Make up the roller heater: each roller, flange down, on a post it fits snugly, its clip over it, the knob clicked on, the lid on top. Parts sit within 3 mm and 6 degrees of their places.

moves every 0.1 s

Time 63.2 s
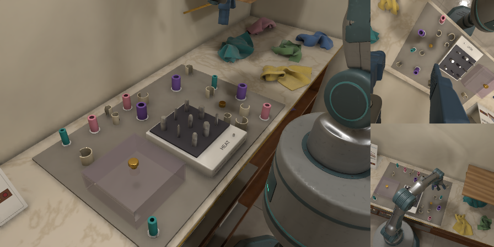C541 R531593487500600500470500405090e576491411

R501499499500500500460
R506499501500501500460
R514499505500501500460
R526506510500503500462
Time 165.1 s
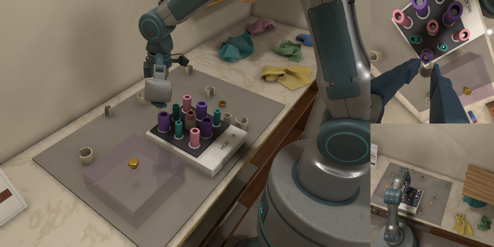C541 R484636431499600500510500400028e557519396

R538498481499496499500
R527507486
R514513492
R506513497500499499500
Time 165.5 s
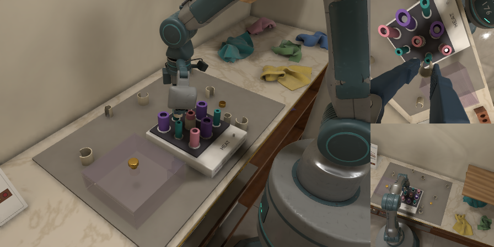C541 R496638425500600500513500401028e564515393

R502508499
hold
hold
hold
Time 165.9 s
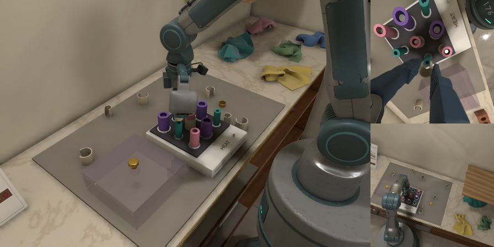C541 R496640425501600500514500401028e563516393

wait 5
R501499500
hold
hold
hold
R501504501500500501500
R501509501501500502500
R501511501
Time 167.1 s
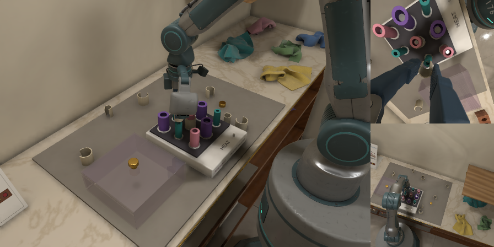C541 R496643426500600500514500401028e562516394

R500509500
R501507499500500501500
R501506499
hold
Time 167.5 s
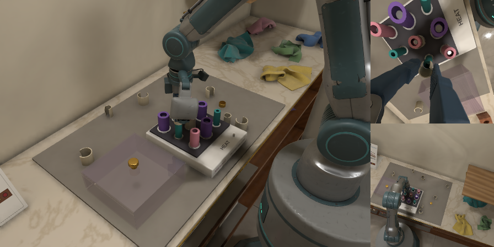C541 R496645426498600500514501401028e561517394

hold
R501499499
R501495499
R501492499
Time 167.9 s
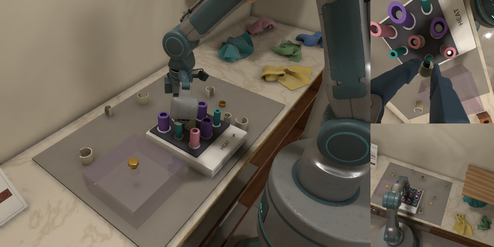C541 R496645426498600500514501401028e561517394

R502490500
R501493500
hold
hold
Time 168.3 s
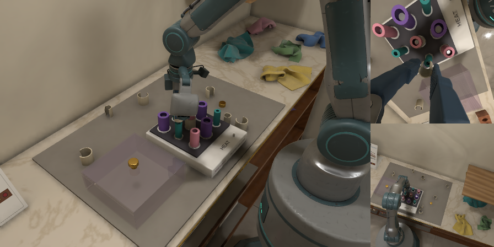C541 R496643426498600500514501401028e563516393

R501499499
hold
hold
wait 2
R501501499
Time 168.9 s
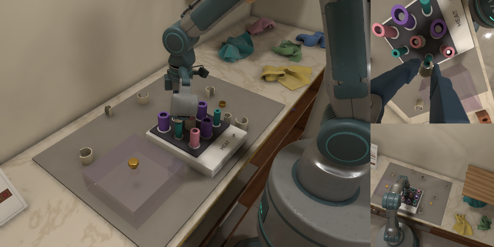C541 R496643426498600500514501401028e563516393

R501504498
R501505498
R500505499
R501505499
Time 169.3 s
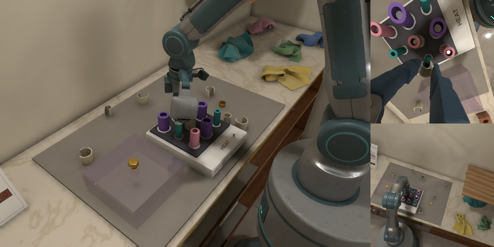C541 R496645425498600500514501401028e561517394

R501505499
hold
R500500500
hold
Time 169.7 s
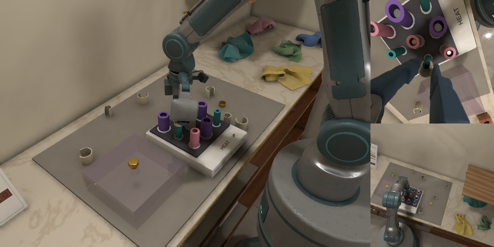C541 R496646425498600500514501401028e561517394

hold
R501509500
R501519499
R501526499
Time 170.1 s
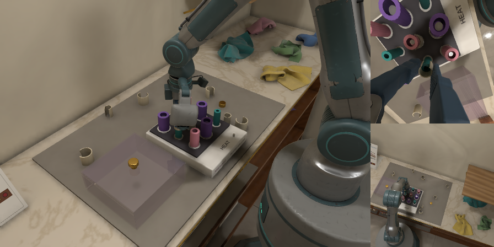C541 R496652425498600500514500401028e558518396

R501524499
R501520500
R501514500
R501506499
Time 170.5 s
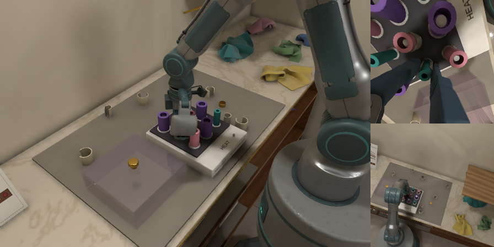C541 R496660425498600500514500401028e552521398

R501501499
hold
hold
R501499499500500500528
hold
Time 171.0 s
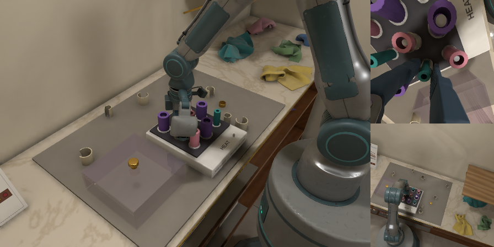C541 R496660425498600500514501401031e552521398

hold
hold
R501494499
R501485498
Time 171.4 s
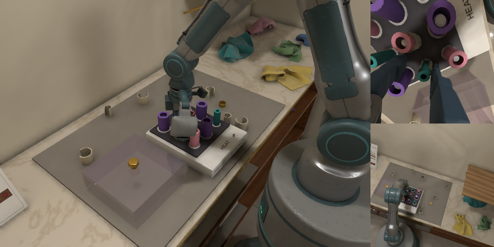C541 R496659425498600500514501401056e553521398

R500476498
R499471498
R489474496
R474481492
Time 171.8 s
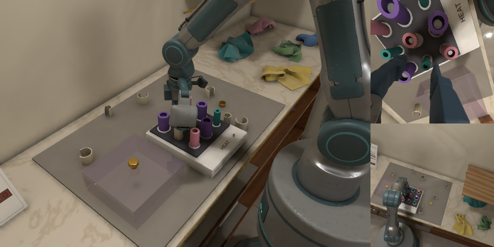C541 R495649424498600500514501401056e558518395

R458490488500501499500
R448496486
R444500485
R444502484
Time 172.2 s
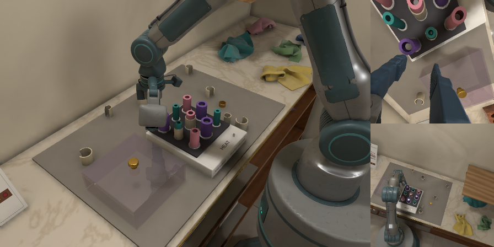C541 R475647419500600501513501401056e546524394

R444504484
R444506484
R444508485500501500500
R445510485
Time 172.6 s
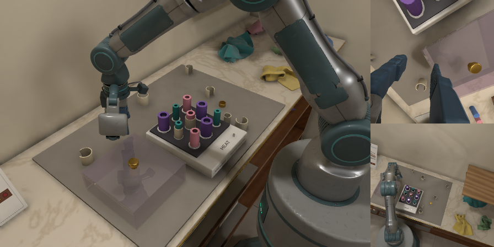C541 R452650413500600501513501401056e530534393

R445512485
R446515485
R452520487
R461525490499500501500
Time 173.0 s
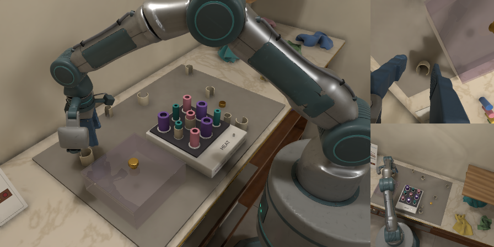C541 R430656407501600501512501401056e515551392

R475524494
R489519498
R498511500
hold
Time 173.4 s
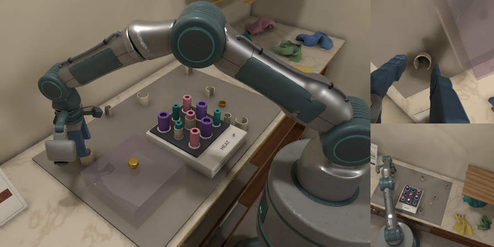C541 R423665406501600500512500401056e508560392

hold
hold
hold
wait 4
R501504501
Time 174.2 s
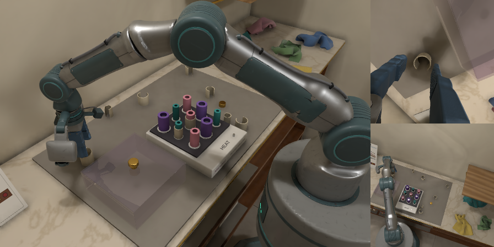C541 R423665406500600500512500401056e509560392

R502510501
R502516502
R501517501
R501514501
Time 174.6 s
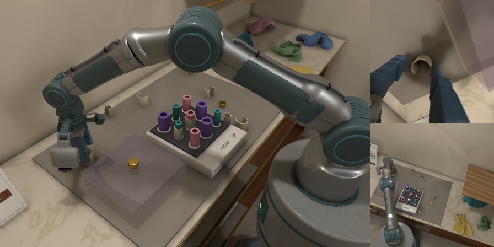C541 R423672406500600500512500401056e507563392

R501508501
R502503501
hold
R501499500
hold
R501499500500500500460
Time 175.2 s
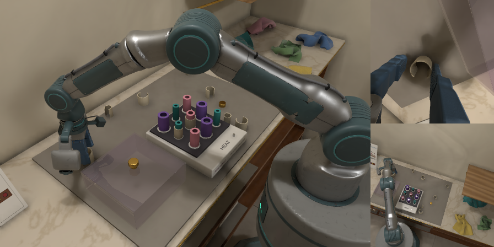C541 R423674406500600500512500401056e506564393

R501499500500500500460
R501498501500500501460
R501498501
R501498501500500500460
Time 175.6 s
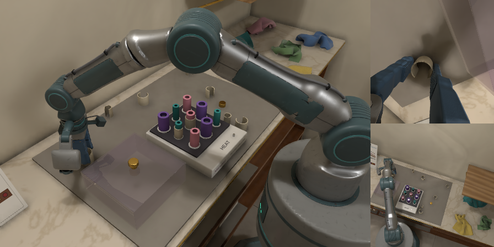C541 R423673407500600500512500401043e507564393

R501499500500500500490
R501498500500500500490
R503490501500500500490
R507481503
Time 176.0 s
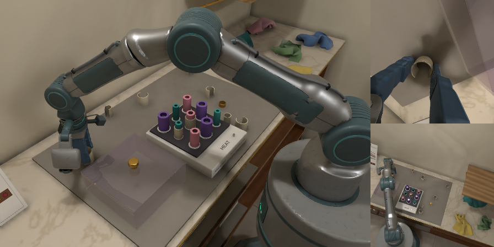C541 R423672407500600500512500401043e507563393

R519470508
R532463513
R541461518
R544465519
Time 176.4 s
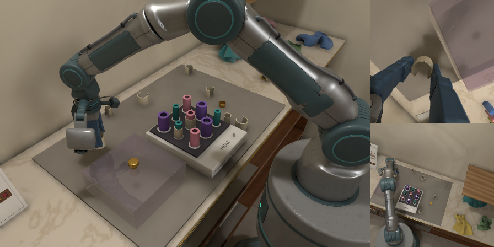C541 R436658412499600500512500401043e517549394

R546469520
R547471520
R549473521500499499500
R549474522
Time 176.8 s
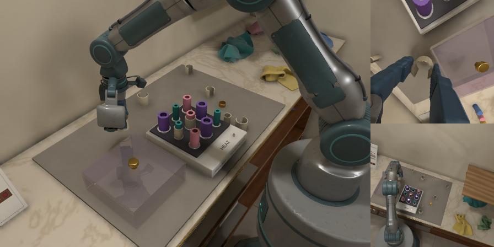C541 R455647420499600500513500401043e532534396

R549476522
R550478522
R550481521
R547484520
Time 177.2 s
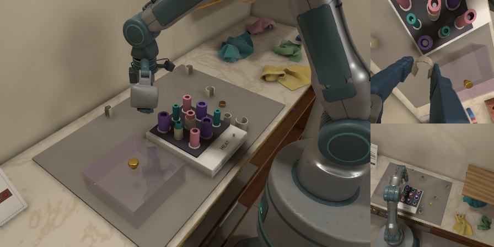C541 R475638429499600499513500401043e548523397

R538492517
R528500512
R515507506
R506509502
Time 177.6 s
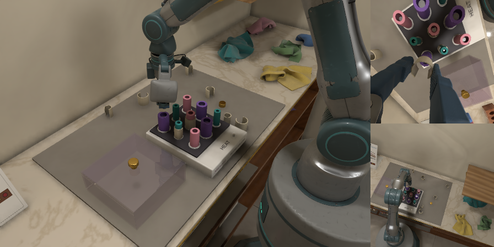C541 R484639433500600499513500401043e555520398

R502507500500499499500
hold
R501499499500500500500
hold
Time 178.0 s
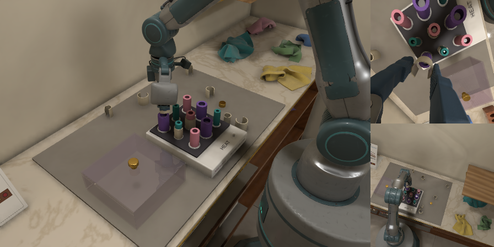C541 R484641433500600499514499401043e554521399

hold
hold
R500498500
hold
hold
hold
R501499499
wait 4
R501499499
hold
hold
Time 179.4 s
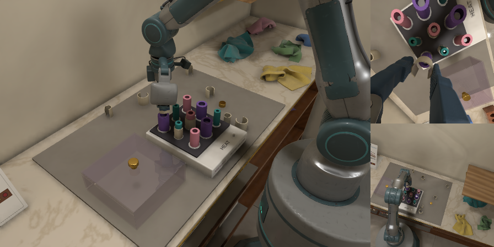C541 R484641433500600499514499401043e554521399

R500505499500500501500
R500511499500500502500
R500512499500500502500
R501509499
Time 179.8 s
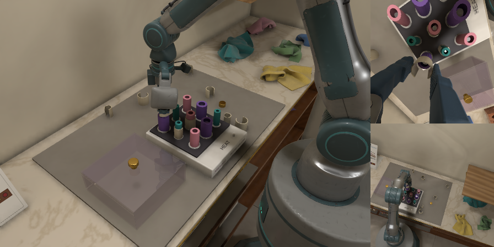C541 R484644433499600499513499401043e553521399

R501507499
R501506500
hold
R501500499
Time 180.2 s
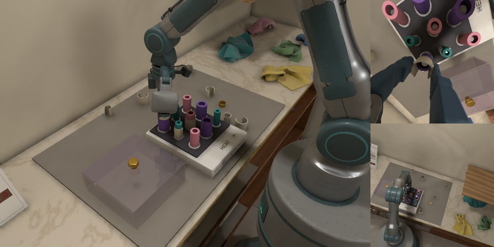C541 R484647433498600499514500401043e551522400

hold
hold
R501508500
R501518500
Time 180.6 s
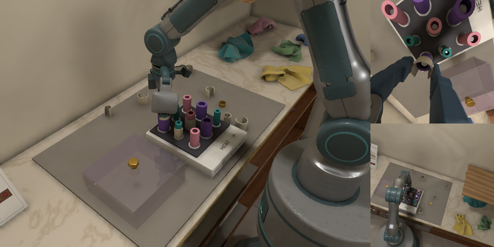C541 R484648433498600499514500401043e551523400

R500526500
R500525499
R501520499
R501514499
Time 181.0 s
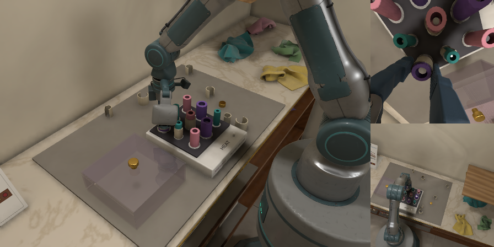C541 R484658433498600499514499401043e545526403

R501507499
hold
hold
R501499499500500500514
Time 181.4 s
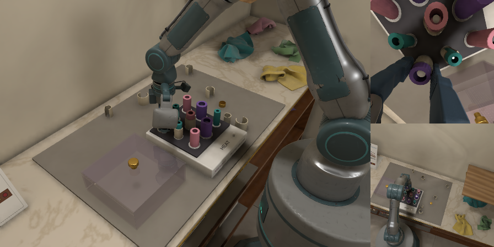C541 R484660433498600500514500401043e544527403

R501499499500500500510
hold
hold
R501493499
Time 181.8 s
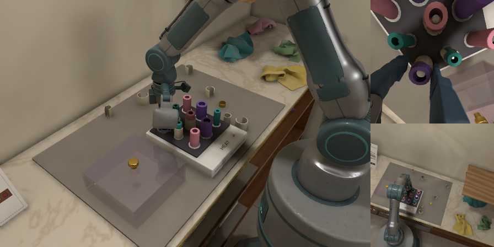C541 R484660433498600500514500401053e544527403

R501484498
R500474498
R499468500500499500500
R490469506500498500500
